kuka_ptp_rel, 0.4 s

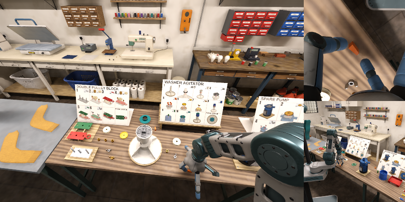R joints 1 -67 19 136 0 25 -69, 337 249 37, 0 -1 -100, -71 70 0, 40, tips 0 -30 157, 124 0 138, 0 29 157, -124 0 138. Torso joints 595. Base. Head 45 41. Camera 0 223 775, 53 53 -66, 70 -71 0

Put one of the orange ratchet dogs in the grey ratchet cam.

PTP_REL {A1 -0.27, A2 0.43, A3 3.57, A4 -0.45, A5 -0.01, A6 -3.10, A7 -0.15}
GRIP(30.6)
SET_thumb({thumb_x 0.0, thumb_y 4.3, thumb_z 0.4})
SET_middle({middle_x 0.0, middle_y -5.0, middle_z 0.2})
